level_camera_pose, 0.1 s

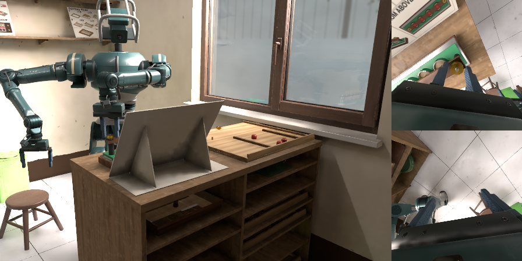R -749 561 1493, 0 100 0, -99 0 -14, 110. L -325 336 1242, 1 100 1, -100 1 5, 39. Base. Camera 1244, 0 25 97, 100 -2 0
R313640623500600500401500486110 L419584560501600501400501505039 B500500500

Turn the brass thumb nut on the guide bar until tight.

L419584560501600501400501506036
